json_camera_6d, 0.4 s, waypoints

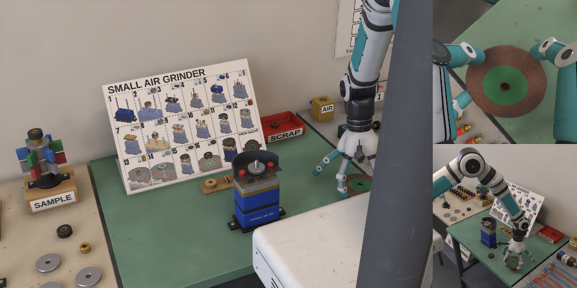R 362 100 1176, 12 93 35, -33 -29 90, 158, tips 0 -49 143, 54 -14 147, 69 95 130, -69 95 129, -53 -14 147. Base. Camera 775, -5 -85 -53
{"arm": {"position": [0.362, 0.100, 1.176], "rotation": [-0.934, 0.226, -0.275, -0.335, -0.293, 0.896], "gripper": 0.158, "thumb": [0.000, -0.049, 0.143], "index": [0.054, -0.014, 0.147], "middle": [0.069, 0.095, 0.130], "ring": [-0.069, 0.095, 0.129], "little": [-0.053, -0.014, 0.147]}, "base": [0.000, 0.000, 0.000]}

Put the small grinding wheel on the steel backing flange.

{"arm": {"position": [0.309, 0.057, 1.137], "rotation": [-0.934, 0.226, -0.275, -0.335, -0.294, 0.895], "gripper": 0.158, "thumb": [0.000, -0.054, 0.147], "index": [0.039, -0.013, 0.146], "middle": [0.069, 0.095, 0.130], "ring": [-0.069, 0.094, 0.130], "little": [-0.037, -0.013, 0.145]}, "base": [0.000, 0.000, 0.000]}
